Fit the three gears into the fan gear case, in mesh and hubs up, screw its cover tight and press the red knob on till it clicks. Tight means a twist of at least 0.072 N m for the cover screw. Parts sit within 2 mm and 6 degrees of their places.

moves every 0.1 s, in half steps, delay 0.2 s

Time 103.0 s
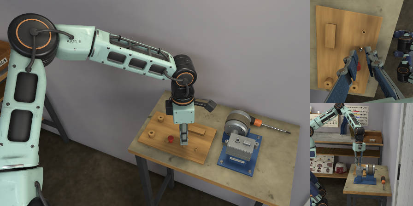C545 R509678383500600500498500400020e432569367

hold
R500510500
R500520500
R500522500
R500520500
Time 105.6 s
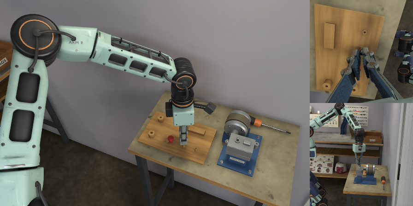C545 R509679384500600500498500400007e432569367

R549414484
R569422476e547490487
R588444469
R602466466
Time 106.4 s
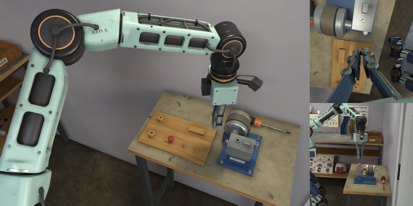C545 R536652375499600500498500400007e452565361

R586520470
R559534480
R533536490
R511530497
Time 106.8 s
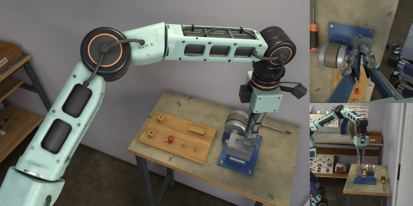C545 R558654367499600499498499400007e472574357

R501516501
hold
hold
hold
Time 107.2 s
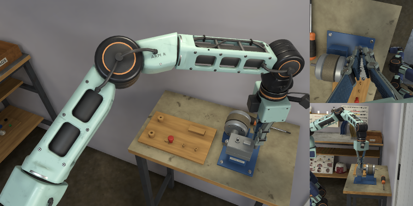C545 R562660366500600500498500400007e476578356

hold
R500504503
R501506504
R501510504
R501510501
R500512500
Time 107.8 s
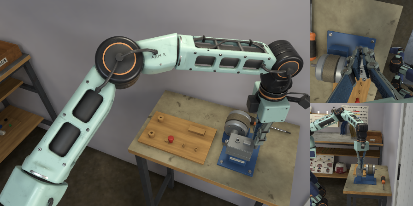C545 R562661367501600500498500400007e476578356

R500510500
R500508500
hold
hold
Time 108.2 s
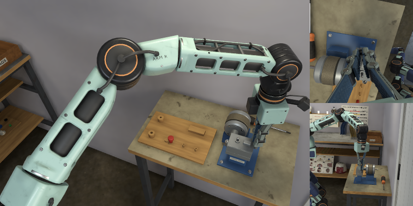C545 R563663367500600500498500400007e476579357

R500502500500536500500e499514510
R500502500501574501500
R500502500501586501500
R500502500500572500514
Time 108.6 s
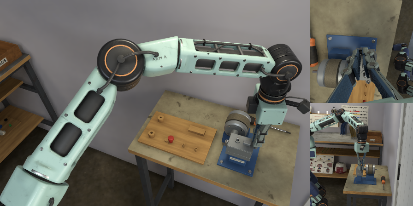C545 R563663367500600500479500402007e476580357

R500502500500504500505
R500502500500428500500e499490496
R500500497499392499500
R500500500499386499500
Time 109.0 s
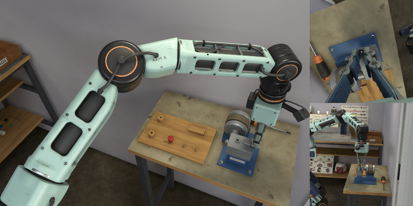C545 R563663367500600500458500409012e476582358

R500498500497388500500e506484486
R501498501497396500500
R500502503500434500500
R500506500
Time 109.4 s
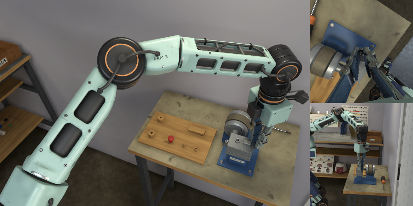C545 R563663367500600500540499408012e477578356

hold
hold
hold
R499500499
R499498499500508500488
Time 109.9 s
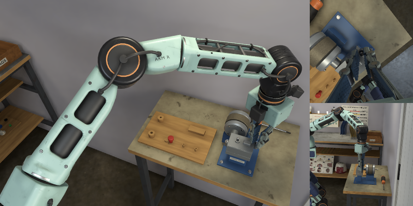C545 R563664367500600500557500418012e477577355

R499496499500548500500
R500498500500594500500e496520516
R500498500501614501500
R500498500503616500500e496522518
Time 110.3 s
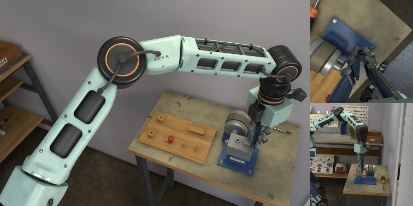C545 R563664367500600500534500406009e477577355

R500498500501618499500
R500498500500602500514
R500498500500520500505
R500498500500430500500e500490494
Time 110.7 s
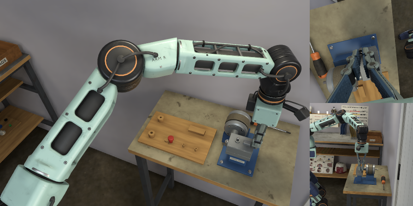C545 R563664367500600500450500414008e476582359

R499498499500390500500
R500502500497382500500
R501500499497382500500
R501500501499396499487e504486487
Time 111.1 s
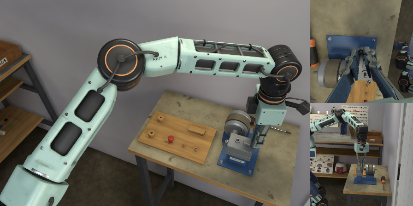C545 R563664367500600500496500400013e476581358

R500498500500480500500
R497500500500570500500
R497500500501610501500e494520517
R497500500503616500500
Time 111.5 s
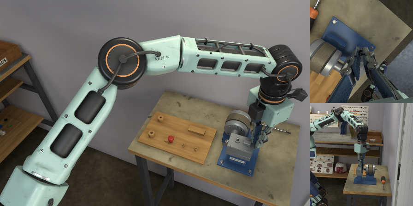C545 R563664367500600500534500406008e477578355

R497500500503620500500
R497500500501602501514
R497500500499520501505e500510506
R497500500499430501500
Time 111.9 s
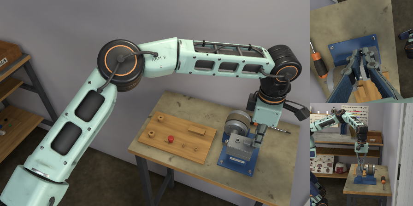C545 R563663367501600500450500414007e476582359

R499502501500390500500
R501500499499382499500e501480487
R501498499499380499500
R501498501497398500487
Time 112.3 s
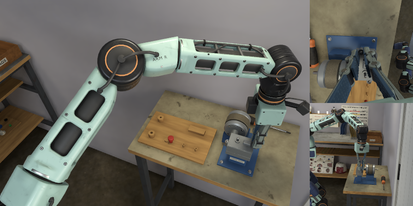C545 R562664367500600500496500400013e476581358

R501498501500482500500
R500500500500570500500e496516513
R500500500500610500500
R500500500503618500500
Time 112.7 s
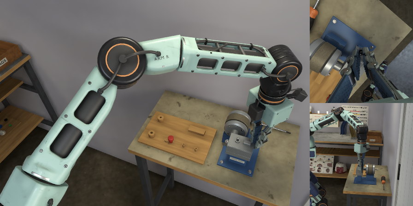C545 R563664367500600500534500406008e477578355

R500500500503618500500e494522517
R500500500501602499515
R500500500500520500505
R500500500500430500500
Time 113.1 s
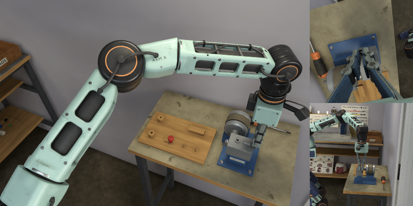C545 R563663367500600500450500414007e476582359

R500502500497388500500e503484489
R500500500497380500500
R500498500499382499500
R501498499500400500488e501484487
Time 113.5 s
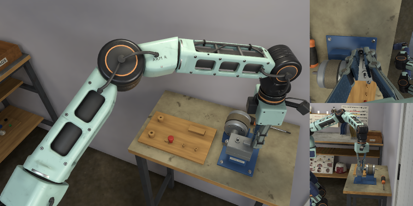C545 R563664367500600500497500400012e476581358

R500500500500482500500
R500502500500568500500
R500502500500610500500
R500502500501620501500e496524516
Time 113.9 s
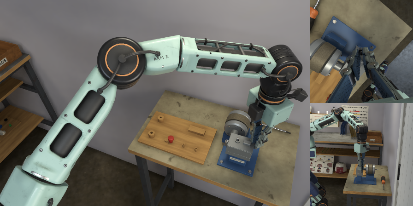C545 R563663367500600500534500406008e477578356

R500502500503620500500
R500502500501604499515
R500502500500520500505e499506504
R500502500499430501500
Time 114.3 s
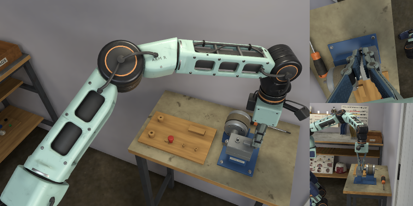C545 R563663367500600500450500414007e476582359

R500500500499390501500
R500498500499382499500e501480487
R500498500499380499500
R499500501497388500500
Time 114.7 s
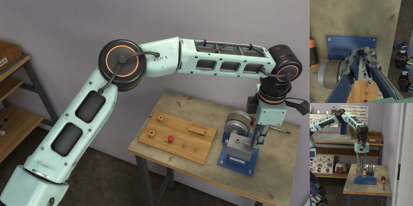C545 R563664367500600500496500400012e477581358

R503498500500432500500
hold
hold
R497500500500500500500
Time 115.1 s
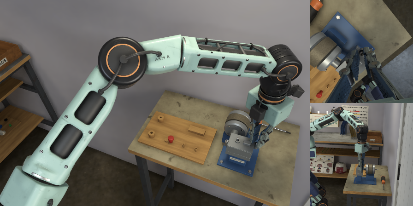C545 R563664367500600500557500418012e477577354

hold
hold
R500500500500550500488e497516514
R500500500501600501500
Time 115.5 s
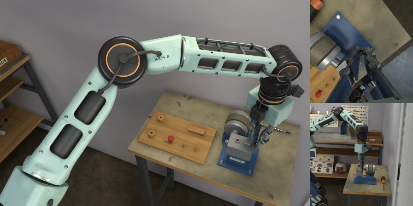C545 R563664367500600500557500418012e477577354

R499502501501616501500
R500502500503618500500e494520517
R497502500501618499500
R497502500500602500505
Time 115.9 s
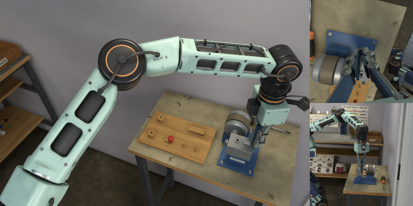C545 R563663367500600500491500400008e477580357

R500502500500518500500
R500502500499432501500e501494493
R500498500499390501500
R500498500497382500500
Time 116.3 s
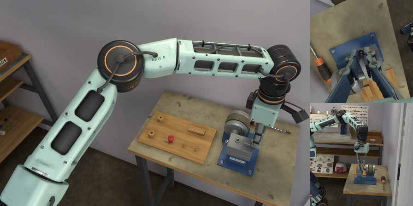C545 R563664367500600500454500411013e476583359

R501498499499382499500e503480486
R500500500500398500487
R500500500500480500500
R500500500500570500500
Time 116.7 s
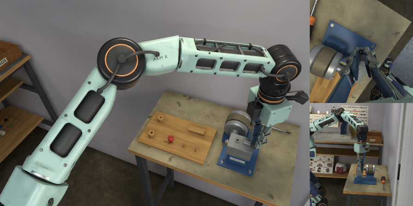C545 R563664367500600500539500408013e476579356

R500500500501612501500e494522517
R500500500503618500500
R500500500501616499500
R500500500500602500515e496520513
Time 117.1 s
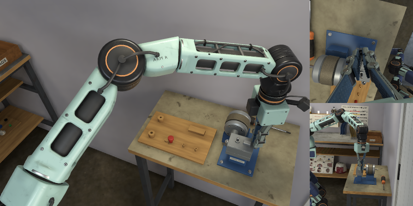C545 R563664367500600500490500401008e476580357

R500500500500520500505
R500500500500430500500
R499500499500388500500e503482489
R500500500497382500500
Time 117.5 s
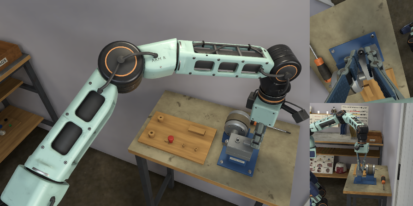C545 R563664367500600500454500411015e476583359

R501500501497382500500
R500498500499398499487
R501498499500480500500e499498499
R499500501501570501500
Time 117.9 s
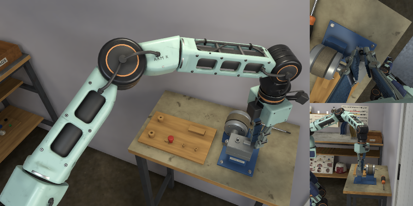C545 R563664367500600500539500408011e477579356

R499500501501612501500
R497500500501618499500e493520518
R497500500501618499500
R497500500503602500514
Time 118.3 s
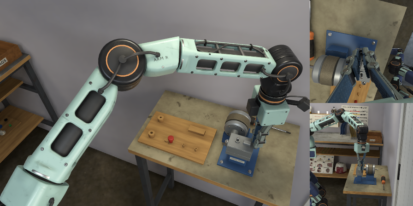C545 R563664367500600500491500400008e477580357

R499500499501518501505e500506503
R500498500499430501500
R501500501497390500500
R501500499499382499500e504482487
